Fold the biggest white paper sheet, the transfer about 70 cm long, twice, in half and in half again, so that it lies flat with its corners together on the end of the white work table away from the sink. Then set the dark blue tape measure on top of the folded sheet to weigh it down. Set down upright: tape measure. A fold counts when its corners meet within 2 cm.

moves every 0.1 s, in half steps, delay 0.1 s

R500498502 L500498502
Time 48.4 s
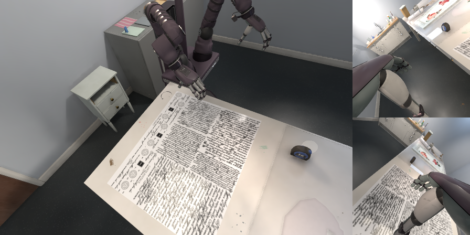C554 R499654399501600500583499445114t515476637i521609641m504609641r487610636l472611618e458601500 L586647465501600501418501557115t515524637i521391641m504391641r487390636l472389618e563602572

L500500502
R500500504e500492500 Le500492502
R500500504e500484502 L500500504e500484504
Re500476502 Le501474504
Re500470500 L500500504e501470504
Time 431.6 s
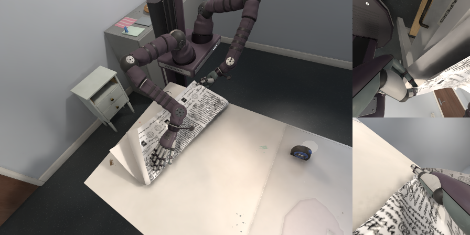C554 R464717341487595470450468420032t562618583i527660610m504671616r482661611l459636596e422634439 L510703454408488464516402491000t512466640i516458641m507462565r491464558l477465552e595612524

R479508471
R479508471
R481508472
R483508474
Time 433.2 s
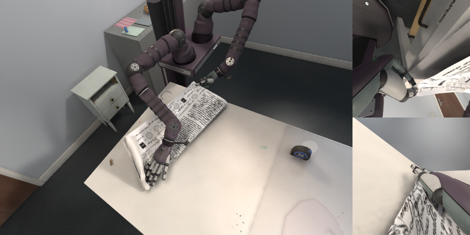C554 R456722324485594468449465421031t562618583i527660610m503669617r482661611l459636596e426641433 L510702454408488463516402491000t512466640i516458641m507462565r491464558l477465552e594612523

hold
Rm503503495
Rm503503496r499501500
hold
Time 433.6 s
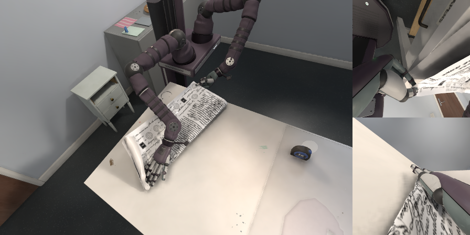C554 R456722324485594468449465421031t562618583i527660610m504670618r482660611l459636596e426641433 L510702454408488463516402491000t512466640i516458641m507462565r491464558l477465552e594612523

Rm503503495
Rm502503494
Rm502503494r499501499
Rm502504493
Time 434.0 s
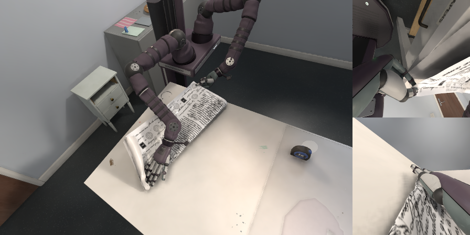C554 R456722324485594469449466421032t562618583i527660610m504670618r482661612l459636596e426641433 L510702454408488463516402491000t512466640i516458641m507462565r491464558l477465552e594612523

Rm502505491
Rm503507489
Rm503507487r499500499
Rm503503493
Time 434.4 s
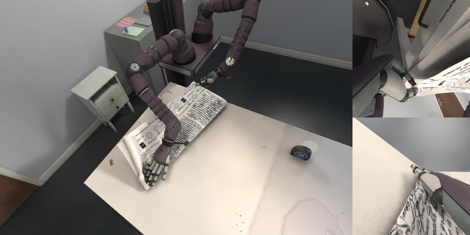C554 R456722324485594469449466421033t562618583i527660610m504673612r482662611l459636596e426641433 L510702454408488463516402491000t512466640i516458641m507462565r491464558l477465552e594612523

Rm503502495
Rm503502497
Rm503501500
Rm503500502r498499501
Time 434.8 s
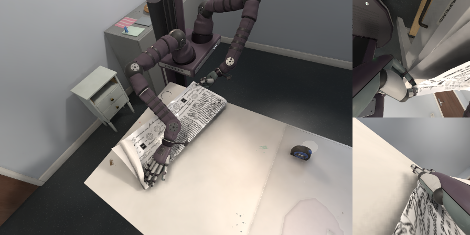C554 R456722324486594469449466421034t562618583i527660610m504675607r482662610l459636596e426641433 L510702454408488463516402491000t512466640i516458641m507462565r491464558l477465552e595612523

Rm503499502
Rm503499502
Rm503498504
Rm503498505r497500501
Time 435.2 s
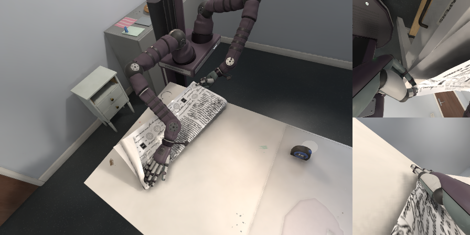C554 R456722324486594469449466421034t562618583i527660610m504674610r482661611l459636596e426641433 L510702454408488463516402491000t512466640i516458641m507462565r491464558l477465552e595612523

Rm503497505
Rm503497505
Rm503497504
Rm503497504
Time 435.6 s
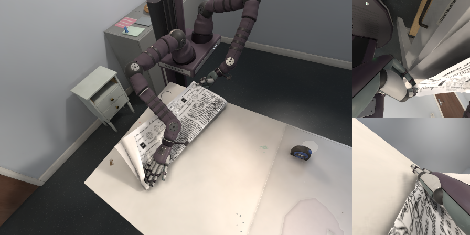C554 R456722324486594469450466421033t562618583i527660610m504673614r482661612l459636596e426641433 L510702454408488463516402491000t512466640i516458641m507462565r491464558l477465552e595612523

Rm503498502r497500499
Rm502498502
Rr497501498
Rm502497502
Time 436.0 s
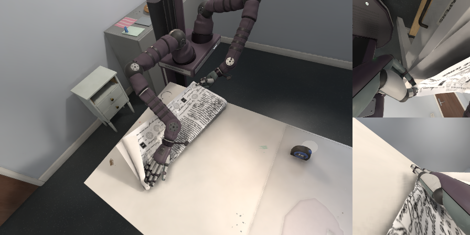C554 R456722324486594469450466421032t562618583i527660610m505671616r482661612l459636596e426641433 L510702454408488463516402491000t512466640i516458641m507462565r491464558l477465552e595612523

hold
hold
hold
Rm502497503
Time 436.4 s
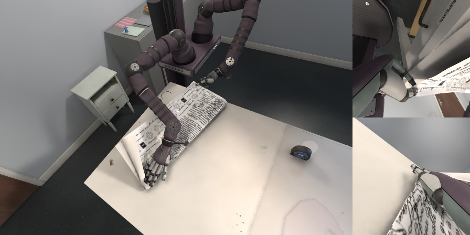C554 R455722324486594469450466421032t562618583i527660610m505671615r481661611l459636596e426641433 L510702454408488463516402491000t512466640i516458641m507462565r491464558l477465552e595612523

Rm502497504r499500500
hold
hold
Rm501498503
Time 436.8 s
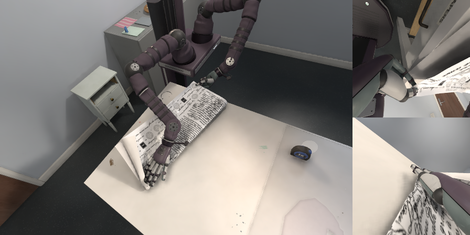C554 R456722324486594469450466421032t562618583i527660610m505670616r481661611l459636596e426641433 L510702454408488463516402491000t512466640i516458641m507462565r491464558l477465552e595612523

Rr499501500
R494498499
R492494497
R491490493r500501498
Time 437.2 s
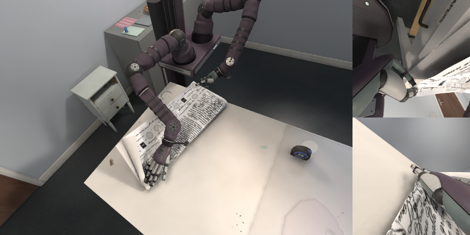C554 R456722324486594469450466421032t562618583i527660610m505670617r481662610l459636596e426641433 L510702454408488463516402491000t512466640i516458641m507462565r491464558l477465552e595612523

R489490491r500502497
R487494490m501500499
R487498490m501502498r500502497
R487502488m501503496r500502496
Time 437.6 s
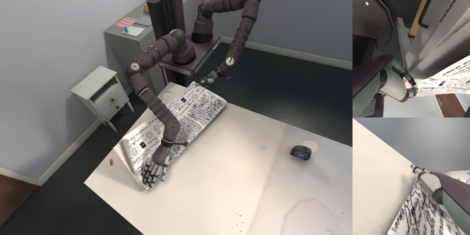C554 R455721323486594469449466421030t562618583i527660610m505667620r481661612l459636596e426640433 L510702454408488463516402491000t512466640i516458641m507462565r491464558l477465552e595612523

R488504486m501504496r500502496
R488506486m501505495r500502495
R487508488m501505494r500503494
R489508489m501505494r499505491
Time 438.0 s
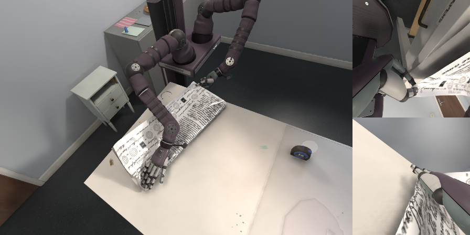C554 R453721321485594468449465421031t562618583i527660610m504668619r482662611l459636596e427641433 L510702453408488463516402491000t513466640i516458641m507462565r491464558l477465552e594612523

R489510489m502504495r499501497 L503500510
R493512491r500498504
R493512493r501495507
Rm501499502r501497505l499500500
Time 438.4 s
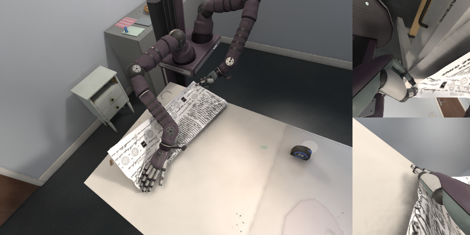C554 R452723318485594469449466421034t562618583i527660610m505674612r481664606l459636596e428643432 L510703454408488463516402491000t513466640i516458641m507462565r491464558l477465552e595612523

R498506500m500497504
Rm500496505r501499503
hold
Rm500496504r500498503
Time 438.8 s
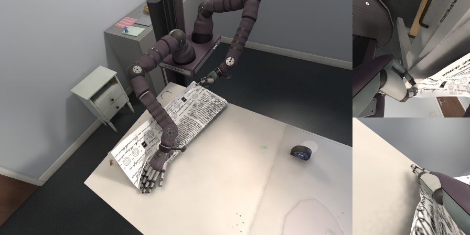C554 R452724318486594469449467421033t562618583i527660610m505673614r482663610l458636596e429644431 L510703454408488464516402491000t513466640i516458641m507462565r491464558l477465552e595612524

Rr500497503
Rm500497504
Rr500498501
hold
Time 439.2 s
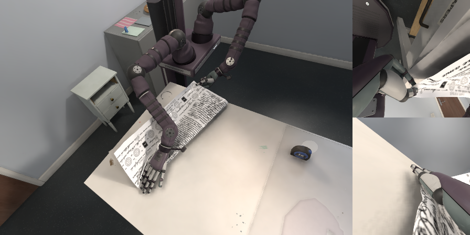C554 R452724318486594470449467420032t562618583i527660610m505671616r482662611l458636596e429644431 L510703454408488464516402491000t513466640i516458641m507462565r491464558l477465552e595612524

hold
Rm500498501
hold
Rr500498502
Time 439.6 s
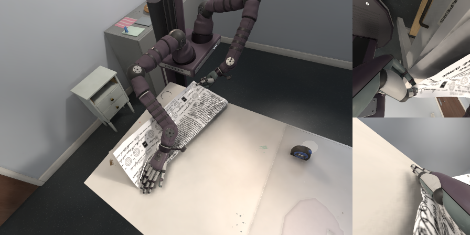C554 R452724318486594470450467420032t562618583i527660610m505670617r482661610l458636596e429643431 L510703454408488464516402491000t513466640i516458641m507462565r491464558l477465552e595612524

Rm499499500r501498502
Rm499500500
Rr501499502
Rr501499503
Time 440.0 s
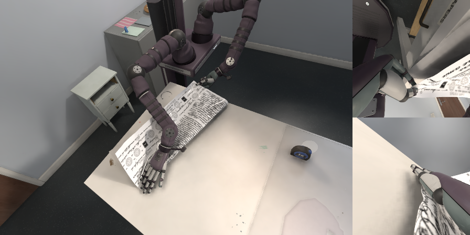C554 R452724318486594470450467420032t562618583i527660610m504670616r482661610l458636596e429643431 L510703454408488464516402491000t513466640i516458641m507462565r491464558l477465552e595612524

hold
hold
hold
Rr500498501
